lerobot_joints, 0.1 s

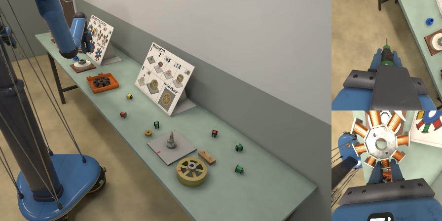R joints 0 14 99 0 -113 129, 512 -214 162, 0 -1 -100, 78 -63 0, 26. L joints 6 -10 136 3 -95 -5, 449 242 242, 52 0 -85, 0 -100 0, 30. Torso joints 795. Base. Camera -1110 -744 836, 81 -1 -59, -1 -100 1
{"right_j1.pos": -0.4, "right_j2.pos": 14.2, "right_j3.pos": 98.8, "right_j4.pos": -0.4, "right_j5.pos": -112.9, "right_j6.pos": 129.4, "right_grip.pos": 27, "left_j1.pos": 6.0, "left_j2.pos": -9.9, "left_j3.pos": 136.0, "left_j4.pos": 3.3, "left_j5.pos": -94.6, "left_j6.pos": -4.8, "left_grip.pos": 32, "t1.pos": 794.6, "forward.pos": 0.0, "left.pos": 0.0, "turn_left.pos": 0.0}

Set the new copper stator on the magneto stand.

{"right_j1.pos": 0.5, "right_j2.pos": 13.3, "right_j3.pos": 100.3, "right_j4.pos": 0.4, "right_j5.pos": -113.0, "right_j6.pos": 128.4, "right_grip.pos": 0, "left_j1.pos": 5.2, "left_j2.pos": -10.5, "left_j3.pos": 137.0, "left_j4.pos": 2.7, "left_j5.pos": -94.6, "left_j6.pos": -4.2, "left_grip.pos": 0, "t1.pos": 794.7, "forward.pos": -8.9, "left.pos": -7.7, "turn_left.pos": -0.8}
